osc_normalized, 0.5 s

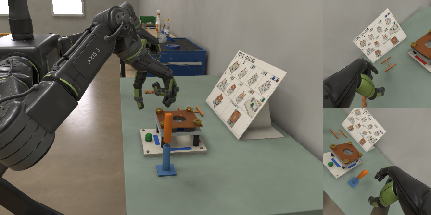R 400 -279 257, 0 0 -100, 97 26 -1, 55, tips 15 12 124, 24 82 125, 7 82 125, -10 40 66, -21 39 59. L 445 247 249, 0 0 -100, -100 0 0, 28, tips 15 -17 125, 15 -77 126, 6 -43 74, -10 -40 66, -21 -39 59. Base. Camera 318 -952 517, 14 92 -37, 99 -14 2

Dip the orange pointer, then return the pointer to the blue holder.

done
